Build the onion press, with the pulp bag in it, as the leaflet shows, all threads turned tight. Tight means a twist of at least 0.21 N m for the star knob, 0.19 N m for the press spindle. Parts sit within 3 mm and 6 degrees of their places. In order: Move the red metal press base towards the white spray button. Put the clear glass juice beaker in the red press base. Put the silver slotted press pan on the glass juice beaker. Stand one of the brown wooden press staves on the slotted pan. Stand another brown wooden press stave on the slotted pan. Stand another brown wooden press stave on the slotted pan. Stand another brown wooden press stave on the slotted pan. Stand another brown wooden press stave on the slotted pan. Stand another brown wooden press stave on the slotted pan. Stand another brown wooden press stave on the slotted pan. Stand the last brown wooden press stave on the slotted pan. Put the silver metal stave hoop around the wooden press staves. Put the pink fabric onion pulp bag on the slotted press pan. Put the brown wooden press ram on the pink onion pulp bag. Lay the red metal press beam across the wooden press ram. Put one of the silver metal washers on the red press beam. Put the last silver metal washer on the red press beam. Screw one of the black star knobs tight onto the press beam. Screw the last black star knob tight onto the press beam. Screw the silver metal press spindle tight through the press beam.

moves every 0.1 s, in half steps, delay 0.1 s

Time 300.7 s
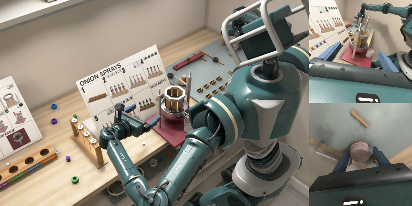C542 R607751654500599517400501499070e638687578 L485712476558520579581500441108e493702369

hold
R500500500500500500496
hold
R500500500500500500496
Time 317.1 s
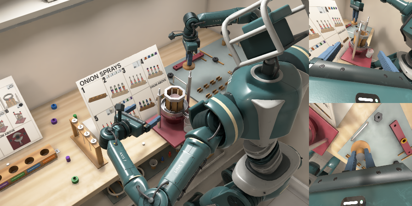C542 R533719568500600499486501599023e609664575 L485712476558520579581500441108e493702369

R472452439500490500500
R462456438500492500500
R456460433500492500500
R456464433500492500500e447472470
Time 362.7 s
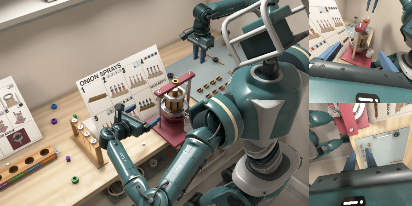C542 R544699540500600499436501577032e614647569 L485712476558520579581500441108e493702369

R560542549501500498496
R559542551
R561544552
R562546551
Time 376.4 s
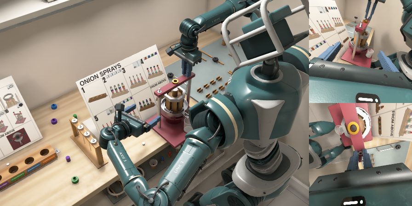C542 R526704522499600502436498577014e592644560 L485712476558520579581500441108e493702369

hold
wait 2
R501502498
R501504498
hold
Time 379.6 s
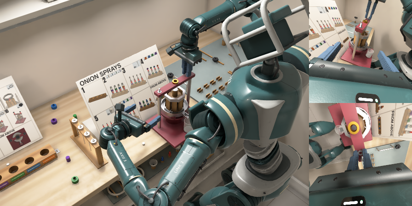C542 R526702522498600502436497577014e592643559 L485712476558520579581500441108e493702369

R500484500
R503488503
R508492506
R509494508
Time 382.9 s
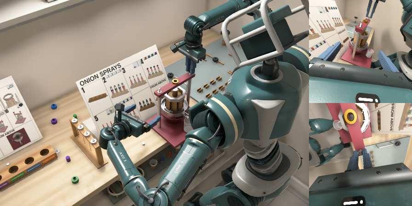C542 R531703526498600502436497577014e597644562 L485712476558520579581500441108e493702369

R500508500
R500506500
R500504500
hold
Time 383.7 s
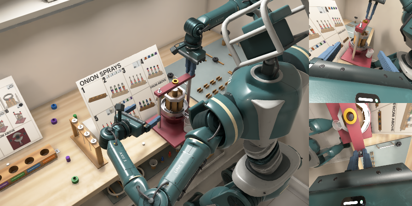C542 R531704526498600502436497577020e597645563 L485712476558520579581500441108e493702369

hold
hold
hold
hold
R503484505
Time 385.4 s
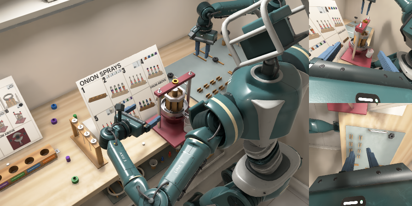C542 R549707563500600499412501548038e623656574 L485712476558520579581500441108e493702369

R534536579503478500500
R535538577500478500500
R533538576500478500503
R533540576500476500500
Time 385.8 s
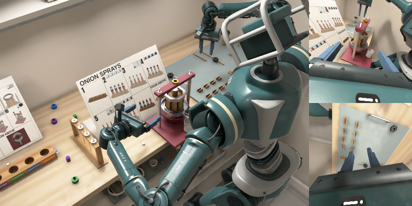C542 R556715580501600499406501534041e631663576 L485712476558520579581500441108e493702369

R535542575502474501500e527520501
R536544576502474501500
R533546573500476500500
R533548573501476498500
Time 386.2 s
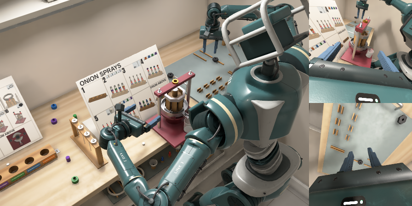C542 R564724595500600499401500516041e636668577 L485712476558520579581500441108e493703369

R533546573503474500505
R535546575502474501500
R534548572500474500500
R534550569500474500500
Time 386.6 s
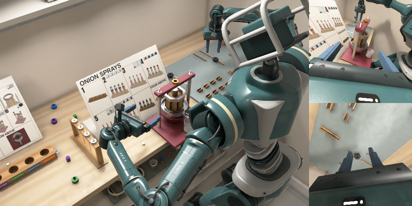C542 R571734611500600500400500497046e638674577 L485712476558520579581500441108e493703369

R532550565500476500500
R527550553501478498500
R518552541503480500500
R511552527502488501503
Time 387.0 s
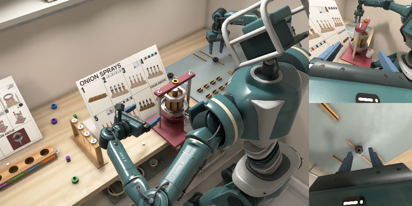C542 R576745622501600500402501480046e636679578 L485712476558520579581500441108e493703369

R509544515
R505526507500500500496
hold
hold
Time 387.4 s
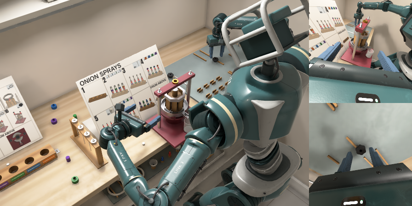C542 R578751625500600500402500479045e635682578 L485712476558520579581500441108e493703369

hold
R500500500
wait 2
R500504500500500500503
R498510499500500500496e497496500
R498516499
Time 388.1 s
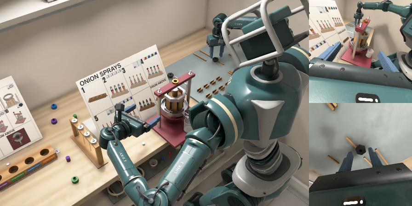C542 R578752624500600500402500479048e635682578 L485712476558520579581500441108e493702369

R498518499
R498520499
R497518500
R499516502
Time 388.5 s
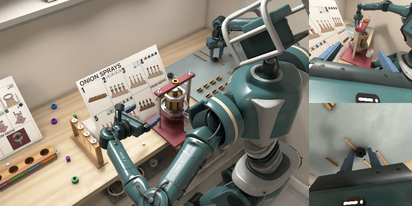C542 R577756624500600500402500479041e634683578 L485712476558520579581500441108e493702369

R499512502
R500506500500500500503
R500502500
R500500500500500500497
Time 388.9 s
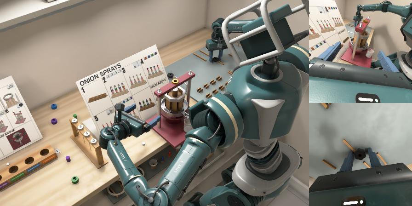C542 R577758624500600500402500479044e633684578 L485712476558520579581500441108e493702369

hold
hold
hold
R500500500500500500495
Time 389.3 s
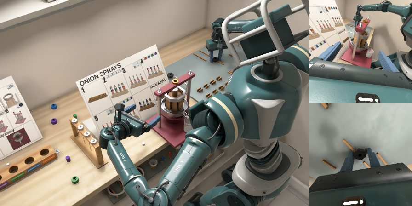C542 R577758624500600500402500479039e633684578 L485712476558520579581500441108e493702369

hold
R496500499500500500495
hold
R494500498500500500495
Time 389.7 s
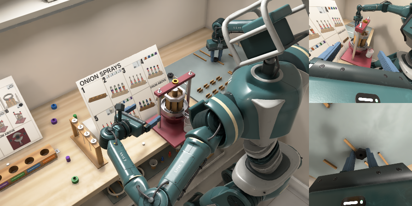C542 R578758625501600500402501479031e633684578 L486712476558520579581500441108e493702369

hold
hold
R494500498500500503500
hold
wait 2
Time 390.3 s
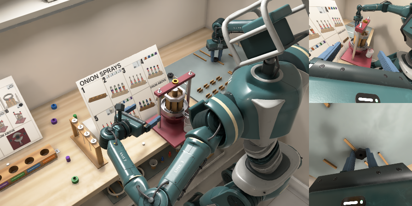C542 R578758625501600501402501479031e633684578 L485712476558520579581500441108e493702369

hold
hold
hold
R495500496499500502505
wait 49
R494480492
R492460488
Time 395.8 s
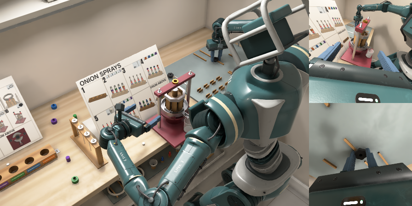C542 R578758625501600501402501478030e634683578 L485712476558520579581500441108e493702369

R490438481500496500505
R491436477500488500500
R486432470498482499500
R482430462498478499500
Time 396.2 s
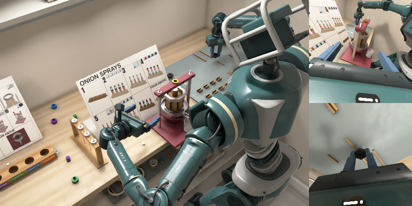C542 R576745621500600501404500473029e636678578 L485712476558520579581500441108e493702369

R477432453500476500500
R475436446500476500500
R471444438498476499500
R468448435498476499500e495472496
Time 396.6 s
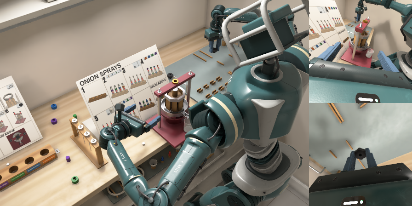C542 R571731610501600501410501457029e638672577 L485712476558520579581500441108e493702369

R466452431499478502500
R466454428499478502500
R465456425498478499500
R464454427498478499500
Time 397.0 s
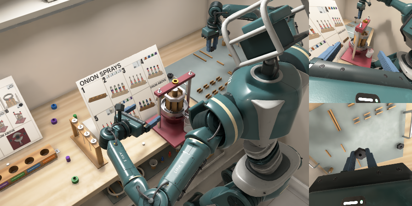C542 R564721595500600500418500442029e636667577 L485712476558520579581500441108e493702369

R466456428500478500500
R464456427500476500500
R465456425500478500500e468470495
R465456425497478500500
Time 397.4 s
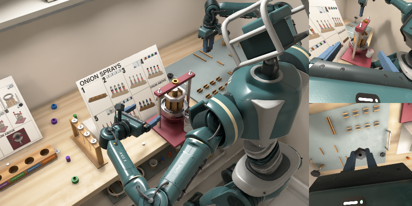C542 R556711580501600501429501429029e630662576 L485712476558520579581500441108e493702369

R465456425497478500500
R466456428500478500500
R461460427500478500500
R458466425500476500500e449470487
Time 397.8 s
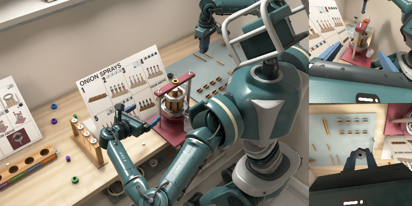C542 R549702564500600501441501419029e621657574 L485712476558520579581500441108e493702369

R455472425500476500500
R454474427502476501500
R451478427500474503500
R451480427500474503500
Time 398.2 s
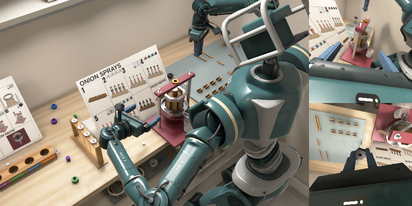C542 R540696548500600501457501410029e608652571 L485712476558520579581500441108e493702369

R451480424502474501500e436478468
R450480426502476501500
R448482427502474501500
R446484427502474501500
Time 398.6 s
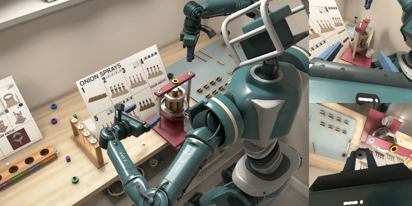C542 R529692532499600502474502403029e594648563 L485712476558520579581500441108e493702369

R444488426502476501500
R441494426500476500500
R439500430500476500500e435496444
R438506434499476502500
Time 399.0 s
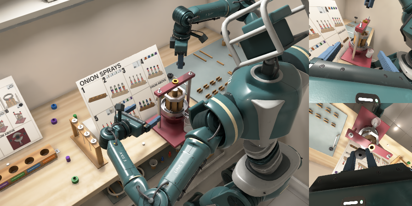C542 R517690517499600503493503400029e579647552 L485712476558520579581500441108e493702369

R439508435500476503500
R443512440502478501500
R448516447500480500500
R456520456500484500500
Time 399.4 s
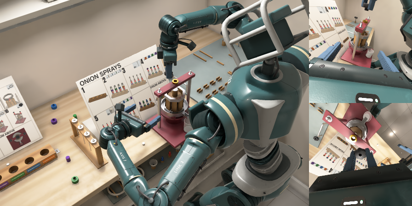C542 R505692504498600503509503400029e567649540 L485712476558520579581500441108e493702369

R466526469
R475530480
R486522489
hold
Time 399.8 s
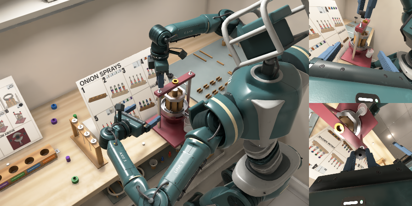C542 R498697498498600503515503401029e563652534 L485712476558520579581500441108e493702369

hold
hold
R500500500500498500500
R499502502
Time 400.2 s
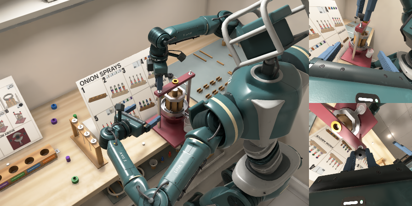C542 R498698497498600503515503401029e563652534 L485712476558520579581500441108e493702369

R499504502500500500500
R500504500
R500504500
R502506501
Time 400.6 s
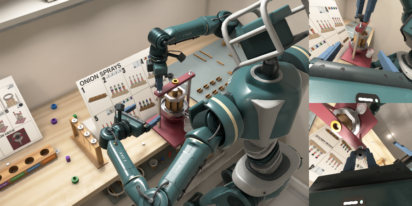C542 R497699497498600503515503401029e562652534 L485712476558520579581500441108e493702369

R502506501
R500506500
R500504500
R500504500
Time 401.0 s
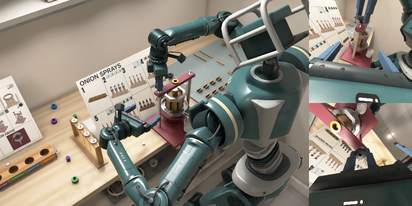C542 R498700498498600503515503401029e562653535 L485712476558520579581500441108e493702369

R500504500
hold
hold
hold
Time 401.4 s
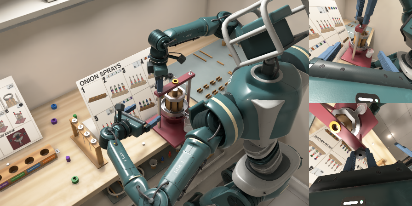C542 R498700498498600503515503401029e562653535 L485712476558520579581500441108e493702369

R500502500
R500504500
hold
R500502500
R500502500
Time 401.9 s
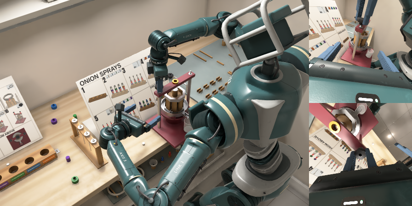C542 R498701498498600503515503401029e562653535 L485712476558520579581500441108e493702369

hold
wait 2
R500502500
R500504500
R500506500
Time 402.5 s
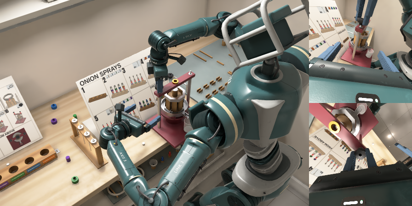C542 R498701498498600503515503401029e562654535 L485712476558520579581500441108e493702369

R497504500
hold
hold
R498504499499522502500
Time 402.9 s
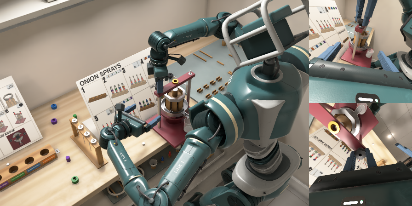C542 R498702498498600503515503401029e562654535 L486712476558520579581500441108e493702369

R498504499499548502500
R497504500499578502500e505484494
R499502502497598503505
R499502502497610503500
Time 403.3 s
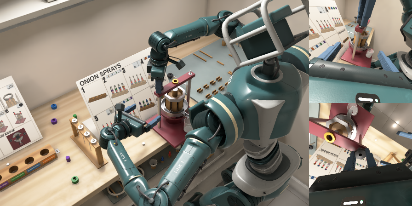C542 R498702497498600503465502406028e563651534 L486712476558520579581500441108e493702369

R497502500497612503500
R497502500497612503500
R497502500497612503500
R497502500497610503500e506478489
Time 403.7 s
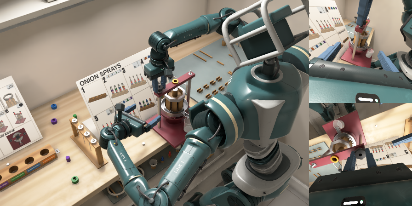C542 R498702497498600503408500461028e564648533 L486712476558520579581500441108e493702369

R497502500497610503500
R497502500497612503500
R497502500497610503500
R497502500497610503500
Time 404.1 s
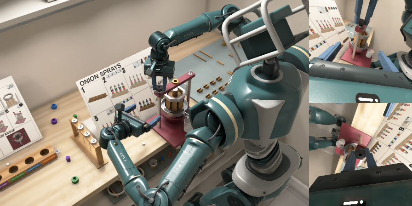C542 R497702497499600502404498530028e565645531 L486712476558520579581500441108e493702369

R497502500497610503500e506476479
R497502500497612503500
R497500500497612503500
R497500500497612503500
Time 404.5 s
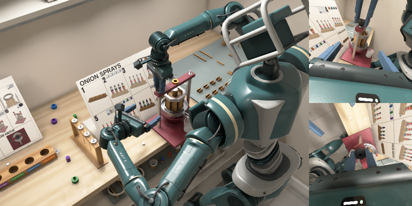C542 R497702497498600502464498593028e567639527 L486712476558520579581500441108e493702369

R497500500497610503500e502490488
R497500500497612503500
R496500502497612503500e498498499
R496500502497610503500
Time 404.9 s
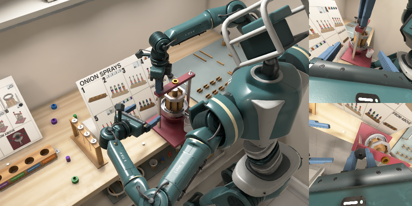C542 R497702498498600502543499590028e567637525 L486712476558520579581500441108e493702369

R496500502497610503500e498500499
R496500502499612502500e499504502
R496500502497612503500e499502502
R497500503497610503500e499502502
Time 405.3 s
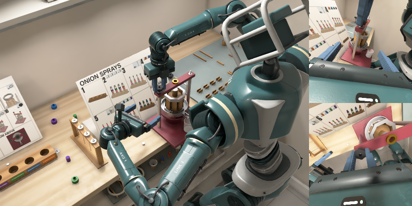C542 R498702498497600502595502532028e567637525 L486712476558520579581500441108e493702369

R497500503499608502500e500500497
R499500502499590502500e499504502
R499500502499564502500
R499500502500536500500
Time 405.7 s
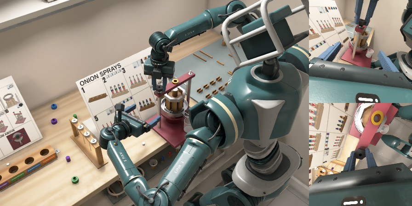C542 R498702498497600502595503469028e567637525 L485712476558520579581500441108e493702369

hold
hold
hold
R499500502500498500515
R499500502500498500511
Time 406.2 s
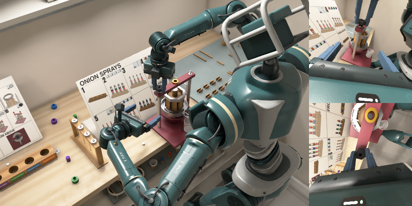C542 R498702498497600502593503463028e567637525 L485712476558520579581500441108e493702369

hold
hold
R500500500500492500500
R500500500501478498500
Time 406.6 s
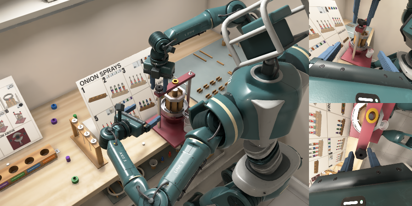C542 R498702498497600502593503464039e567637525 L485712476558520579581500441108e493702369

R500500500501450498500
R500500500501416498500
R500500500501396498500
R500500500503388497500
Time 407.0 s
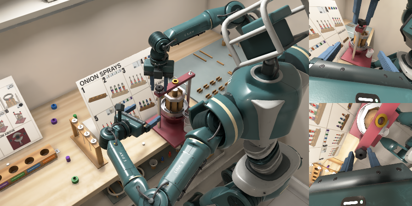C542 R497702498497600502600502509039e566640528 L485712476558520579581500441108e493702369

R500500500503386497500
R500500500503386497500
R500502500501388498500
R500502500501388498500
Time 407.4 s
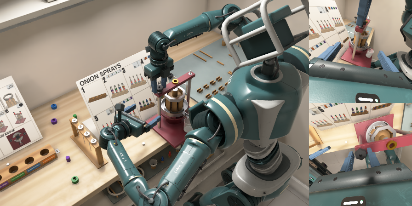C542 R497702498498600502561500579039e565645531 L485712476558520579581500441108e493702369

R500500500504386498500
R500500500504386498500
R500500500503386497500
R500500500501388498500
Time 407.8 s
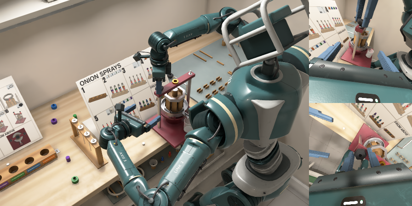C542 R497702498498600502483497599039e564650534 L485712476558520579581500441108e493702369

R500500500501386498500
R500500500503386497500
R500500500503388497500
R500500500503388497500
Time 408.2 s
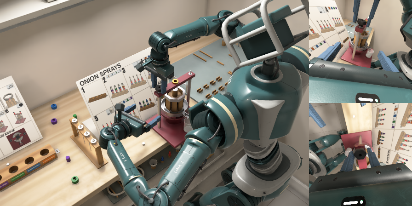C542 R497702497498600502416497554039e563654535 L485712476558520579581500441108e493702369

R499500502503386497500
R500500500503386497500
R500502500503388497500
R500500500503388497500
